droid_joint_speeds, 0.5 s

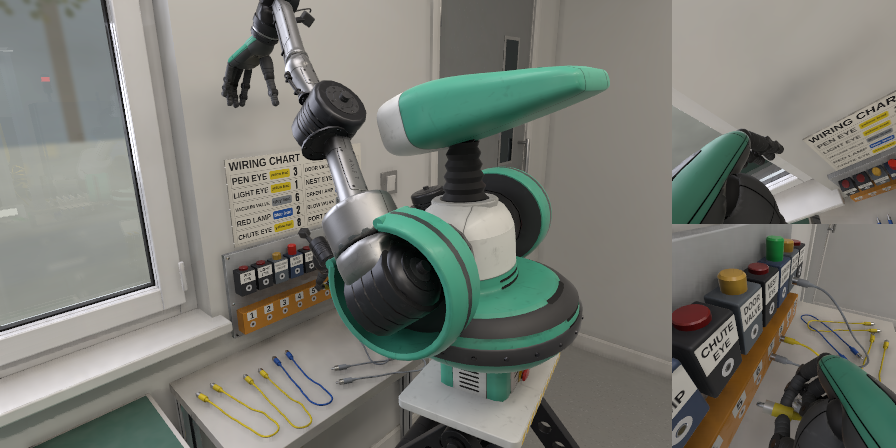R joints 84 41 -99 102 -135 102 -6, 527 -231 145, 50 -2 -86, -16 -98 -8, 2, tips 17 34 106, 19 56 109, 7 45 63, -10 43 56, -22 42 51. L joints 142 -16 -85 10 -91 100 -154, 515 -20 690, 3 0 -100, -100 0 -3, 96, tips 15 12 123, 21 -106 124, 4 -106 125, -13 -107 122, -28 -104 102. Torso joints 319. Base. Camera -227 649 666, 60 -75 -27, -79 -61 -5

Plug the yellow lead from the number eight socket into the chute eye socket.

[0.13, 0.07, 0.11, 0.09, 0.13, 0.11, -0.08, 1.00, 0.000, 0.000, 0.000, 0.000, 0.000, 0.000, 0.000, 0.000, 0.000, 0.000, 0.000, 0.000, 0.000, 0.000, 0.000, 0.00, 0.00, 0.00, 0.00, 0.00, 0.00, 0.00, 0.00, 0.000, 0.000, 0.000, 0.000, 0.000, 0.000, 0.000, 0.000, 0.000, 0.000, 0.000, 0.000, 0.000, 0.000, 0.000, 0.000, 0.000, 0.000, 0.000]
